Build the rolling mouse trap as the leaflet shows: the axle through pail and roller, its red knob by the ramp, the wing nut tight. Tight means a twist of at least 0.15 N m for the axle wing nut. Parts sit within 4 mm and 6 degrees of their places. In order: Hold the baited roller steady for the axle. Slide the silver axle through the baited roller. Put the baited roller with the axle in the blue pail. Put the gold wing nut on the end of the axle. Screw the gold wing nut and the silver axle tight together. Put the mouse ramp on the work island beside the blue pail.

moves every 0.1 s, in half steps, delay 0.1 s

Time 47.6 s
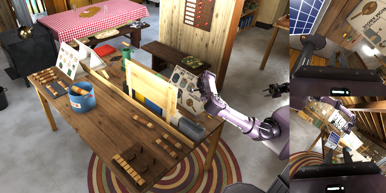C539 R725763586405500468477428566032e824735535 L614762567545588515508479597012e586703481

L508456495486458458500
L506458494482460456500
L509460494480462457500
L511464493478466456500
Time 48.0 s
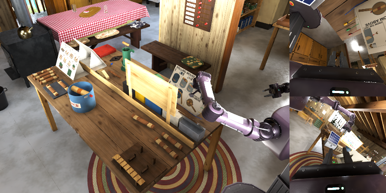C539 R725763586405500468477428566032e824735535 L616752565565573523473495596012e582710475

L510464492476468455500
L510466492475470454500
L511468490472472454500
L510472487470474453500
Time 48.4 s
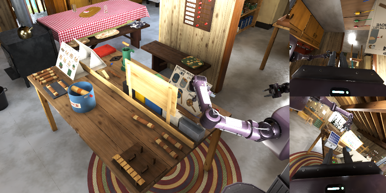C539 R725763586405500468477428566032e824735535 L619745563579555527455521587012e579718468

L509474485468476452500
L509476485467480451500
L511480483467484451500
L511484483465486450500
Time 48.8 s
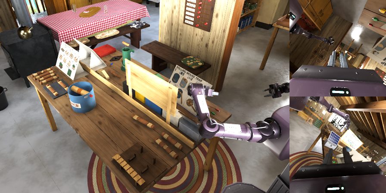C539 R725763586405500468477428566032e824735535 L623739559590532531456557569012e578728458

L510488480465490450500
L508492479464492452500
L504496482470496460500
L503500488478498470500
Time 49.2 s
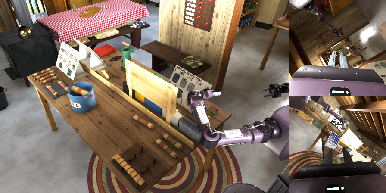C539 R725763586405500468477428566032e824735535 L626735554594507532477585547012e579733447

L500504496489498484500
L497504501497500493500
hold
hold
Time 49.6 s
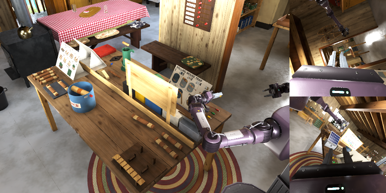C539 R725763587405500468477428566032e824735536 L626735553595500532486590542012e579733446

L496504502
B499502500
B498507500
B498512499
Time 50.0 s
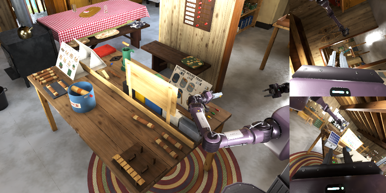C539 R725763586405500468477428566032e823735535 L626735552595500532486590542012e578733445

B497516499
B495521499
B494526499
B493530499
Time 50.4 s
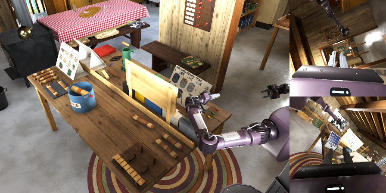C539 R718763582405500468477428566032e816735529 L619735548595500532486590542012e570733441

B492534500
B492539501
B492543501
B491546500
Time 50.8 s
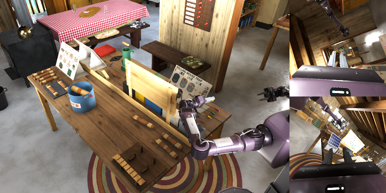C539 R705762571405500468478428566032e801736521 L606735538595500532486590542012e556734434

B489549498
B488552497
B486555496
B485557496
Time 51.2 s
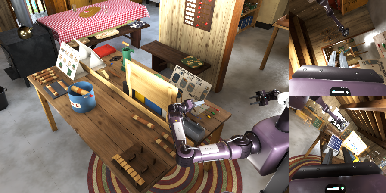C539 R683763560405500469478428566032e780736509 L584735527595500531486590542012e535734424

B485560497
B485562498
B484565498
B484567497
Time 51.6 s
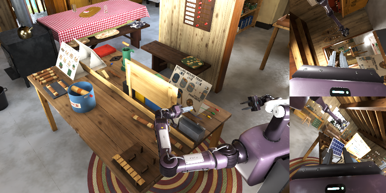C539 R659763544405500470478428566032e757736493 L560735512595500531487590542012e511734410

B484568497
B484569497
B484570498
B484570498
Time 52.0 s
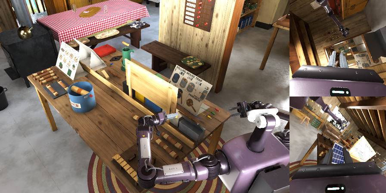C539 R633763528405500470479428567032e730736476 L534735497595500530487590542012e483734394

B483571497
B483570497
B484570497
B484569498
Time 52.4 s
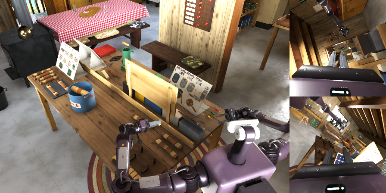C539 R606763511404500471480428567032e703736459 L507735481596500529488590542012e456734379

B484568498
B485566497
B486565497
B486563498
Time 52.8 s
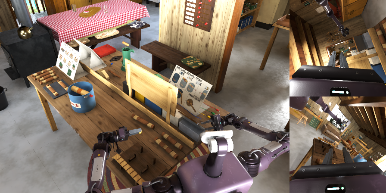C539 R581763499404501472479429567032e678736441 L481737470596499528489590542012e429733364

B486559498
B486557498
B487555498
B489552499
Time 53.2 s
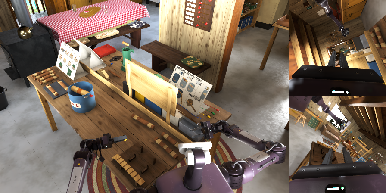C539 R563763484404500473481428567032e656735425 L462735455596500528488590542012e406733350

B491548499
B490545498
B489542498
B490538499
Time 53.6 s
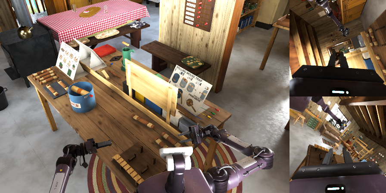C539 R540763474404501473481429567032e639735414 L440736445596500527489590542012e388732339

B491533499
B493528499
B494524499
B495520499
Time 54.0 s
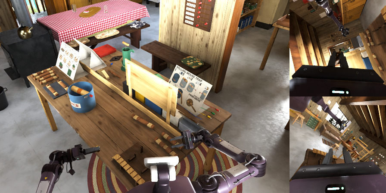C539 R530763467404501473481429567032e627735408 L430736439596500527489590542012e376733333

B496516499
B498511499
B499506500
B500503499
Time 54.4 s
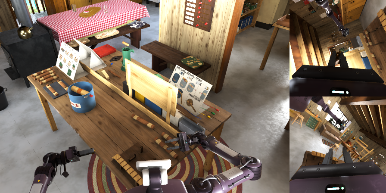C539 R525763464404501473481428567032e622735405 L424736436596499527489590542012e372733330

B501507492
B502515481
B503525470
B504534461
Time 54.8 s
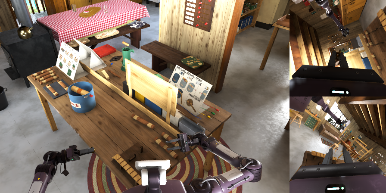C539 R527764462402500479485429568032e619735398 L425736440598500521490590543012e365733337

B506542452
B507548444
B508553437
B509557432
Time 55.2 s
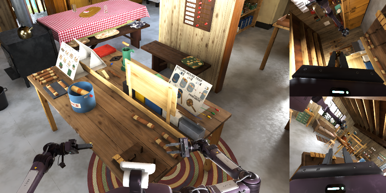C539 R524763456400500493495428570032e606735376 L420736448600500507497590544012e346733358

B511560428
B511562426
B511562426
B510562427
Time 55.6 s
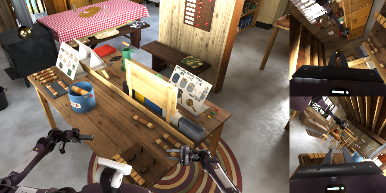C539 R522763447401500515510429569032e584735350 L419736463599500485507590543012e326733392

B510559430
B509555434
B508550440
B507544447
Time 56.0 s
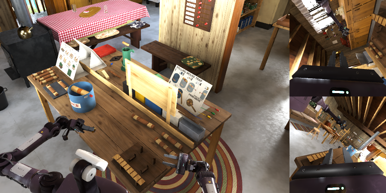C539 R517763439407501538526429565032e559735332 L421736478593500462517590540012e315733426

B506537456
B504530465
B502521476
B501512486
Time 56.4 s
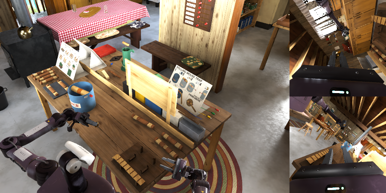C539 R515763436412501547533429562032e544735325 L423736485588500453521590538012e312733445

hold
hold
hold
hold
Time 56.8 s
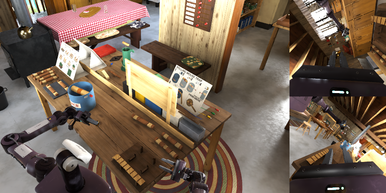C539 R515763435413500549534429561032e543735324 L424736485587500452521590538012e312733446

hold
hold
B501502500
B503506500
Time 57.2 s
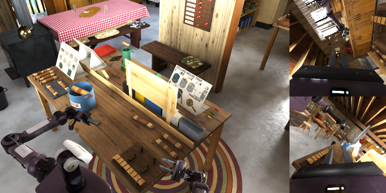C539 R515763435413500548534429561032e543735324 L423736485588500452521590538012e312733447

B505511499
B508516499
B510520499
B512525499
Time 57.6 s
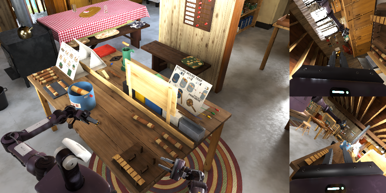C539 R511763441413500549534429561032e539735330 L420736491587500451521590538012e308733453

B515529499
B517534499
B518538498
B520542498
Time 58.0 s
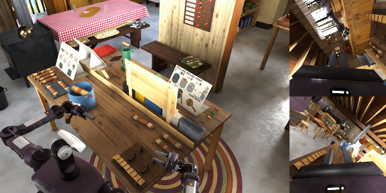C539 R502763454413500549534429561032e529735343 L411736505587500451522590538012e299733467

B523545498
B524548498
B525552497
B527555497
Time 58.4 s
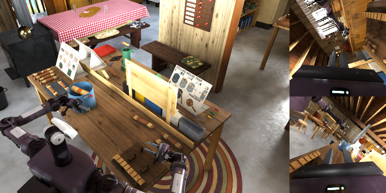C539 R491763470413500550535429561032e515735362 L400736522587500451522590538012e286733487

B529557497
B529559498
B530561497
B531563497
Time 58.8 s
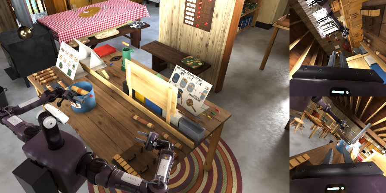C539 R473763496414500550535429561032e499735385 L383736549586500450522590538012e270733512

B532564497
B532565497
B533565498
B535566500
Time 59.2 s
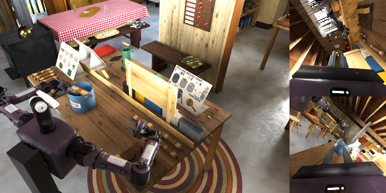C539 R456762517414501551535428560032e480735410 L366735570586499448523590537012e254733540

B535565499
B533564496
B531563495
B529561496
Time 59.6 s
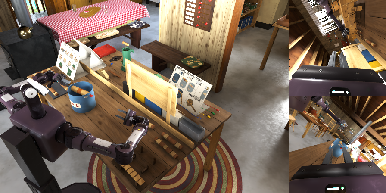C539 R440764549415501552536429560032e464736438 L351736603585500448523590537012e239733571

B528561497
B527559497
B526556497
B526553497
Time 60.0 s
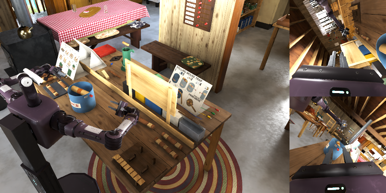C539 R423763571415501553536428560032e447736461 L334735626585499447524590537012e224733595

B525551498
B523547498
B522544498
B520540498
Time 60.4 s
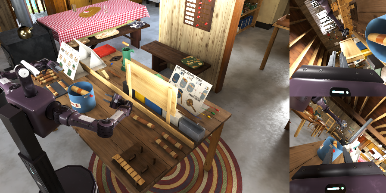C539 R411763591415501553537428559032e434735480 L323735646585500447524590537012e212733616

B517536498
B515531499
B514527499
B512523499
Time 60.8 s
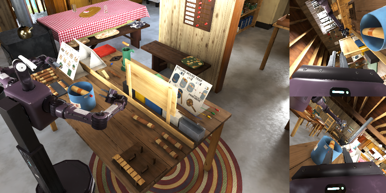C539 R403763604416501554537428559032e426736493 L315735660584500446524590537012e204733630

B509518499
B506513499
B504509499
hold
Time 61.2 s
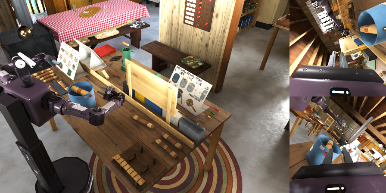C539 R400763610416501554537428559032e422735499 L312735666584500446524590537012e200733636

hold
hold
hold
hold
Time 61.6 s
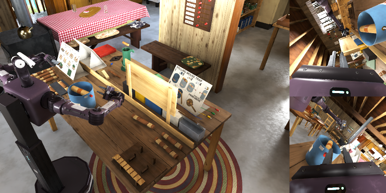C539 R400763609416501554537428559032e422736499 L312735665584500446524590537012e200733637

hold
hold
hold
hold
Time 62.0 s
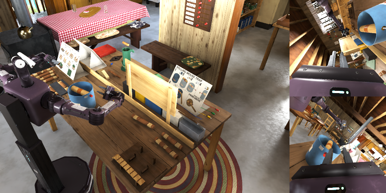C539 R400763610416501554537428559032e422736499 L312735666584500446524590537012e200733637

R497522505499500502508 L506534499495500504500
R485540512496500502500 L508570498489500507500
R480550518496500502500 L509598496481500512500
R476556520496500502500 L509616496479500515500
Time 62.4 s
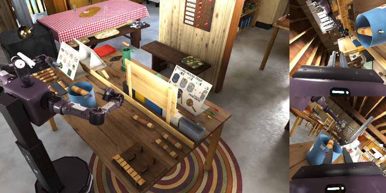C539 R397769611416501554538430560037e423737502 L313748665584500446519594529012e201735637

R470564522495500504500 L510622495476500516500
R468566525494502506500 L511620493472500518500
R469562523494502506500 L511620493470500522500
R472556518493500503500 L513618494467502522500
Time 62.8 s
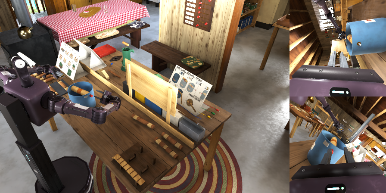C539 R389783616416500554541434563040e424742508 L314775663584500446506599509012e205740641

R479548515493500503500 L513598494470502522500
R484538514495502504500 L511572493475500517500
R493522507 L508538495486500510500
hold
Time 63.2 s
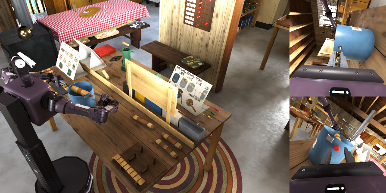C539 R384790619416500555542437565040e425745512 L316790662584499445495599491012e210746644

hold
hold
hold
hold
L506502501
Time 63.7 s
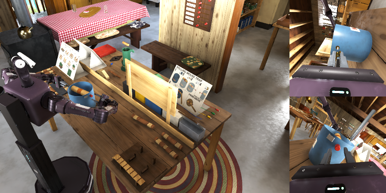C539 R384790619416500555542437565040e425745512 L316791662584500445494599491012e210746644

L507502500
L506502499
hold
L502502501499498502500
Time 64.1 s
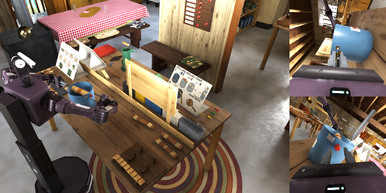C539 R384790619416500555542437565040e425745512 L316790662584500445494599491012e210746644

hold
R499504506500498500500 L504502500
R487506513500496500500 L508502498
R480506518 L509502496500498500500
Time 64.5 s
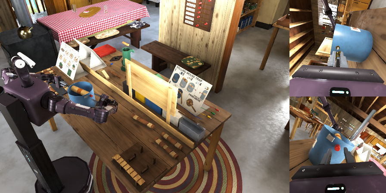C539 R382790620415500553541436565040e425746514 L317790661584500446494599490012e210746644

R480506518499498502500 L509504496
R482504514 L508504498500498500500
R483504513 L509504496500498500500
R488504512 L508502498500498500500
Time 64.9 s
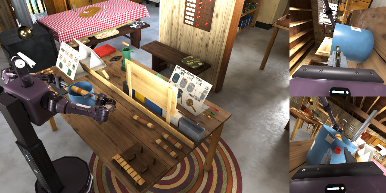C539 R378790623415500553541437566040e425747516 L318790661585500447494599490012e210747644

hold
R502504501 L504502500
R502504501500500500460
R503504502
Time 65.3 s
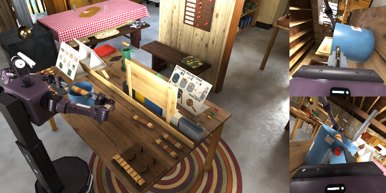C539 R377791624415500553541437566040e425747517 L318790660585500447494599490012e209747644

hold
hold
hold
hold
hold
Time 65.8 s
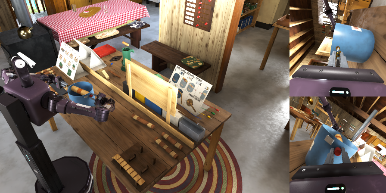C539 R377791624415500553541437566021e425747517 L318790660585500447494599490012e209747644

hold
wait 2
L514504492e499490502
L526506485e502494504
L527506486e502502501
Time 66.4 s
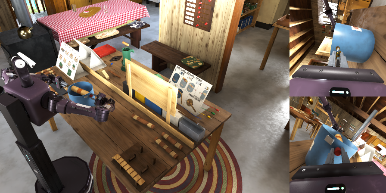C539 R377791624415500553541437566021e425747517 L321790659585500447494599491012e211746645

L523506486e498504496
L519504488500502500500
L520504491
L520504491
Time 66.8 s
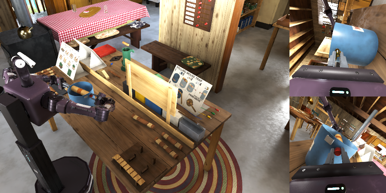C539 R377791624415500553541437566021e425747517 L325791656584500447494599490012e213747646

L519502493
L513504494
hold
L503504499
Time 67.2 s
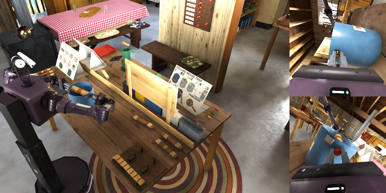C539 R377791624415500553541437566021e425747517 L327791655585500447494599491012e213748646

hold
L503504499
L507504497
L510504495
L514504492
R502504501493500503500 L514504492507500497500
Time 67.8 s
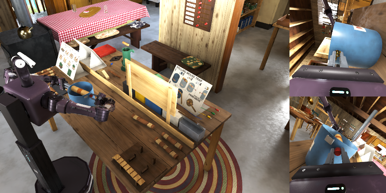C539 R377791624415500553541437566021e425747517 L328791654585500447494599490012e214748647

R503504502461500525500 L509504496538500477500
R503504502426500548500 L506504499573500454500
R502504501410500557500 L506504499590500445500
R502504501408500558500 L506504499592500442500
